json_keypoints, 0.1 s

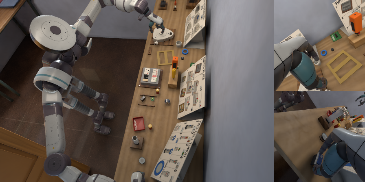R 700 -624 36, 28 8 -96, -27 96 0, 23, tips 21 28 153, 22 88 154, 9 54 91. L 640 502 255, 0 0 -100, -100 -1 0, 41, tips 21 -16 153, 21 -101 154, 9 -54 92. Base. Camera 845 -699 1335, -21 48 -85, 97 20 -13
{"right": {"points": [665.9, -633.4, 150.9, 705.8, -644.6, 36.3, 694.2, -603.3, 36.2], "thumb": [21.4, 28.0, 152.9], "index": [22.2, 88.3, 154.1], "middle": [8.9, 54.4, 90.5]}, "left": {"points": [639.8, 501.5, 375.2, 609.3, 501.1, 255.1, 670.4, 502.0, 255.2], "thumb": [21.3, -16.0, 153.0], "index": [20.8, -100.7, 154.1], "middle": [8.8, -54.3, 92.4]}, "base": [0.0, 0.0, 0.000]}

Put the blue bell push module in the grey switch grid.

{"right": {"points": [666.0, -633.4, 151.3, 703.7, -637.1, 36.7, 696.4, -610.8, 36.7], "thumb": [23.4, 50.0, 147.9], "index": [25.7, 66.9, 149.1], "middle": [8.9, 54.4, 86.7]}, "left": {"points": [639.9, 501.5, 375.1, 609.3, 501.1, 255.1, 670.6, 501.9, 255.1], "thumb": [21.3, -15.8, 153.0], "index": [20.9, -101.4, 154.5], "middle": [8.8, -54.7, 92.2]}}
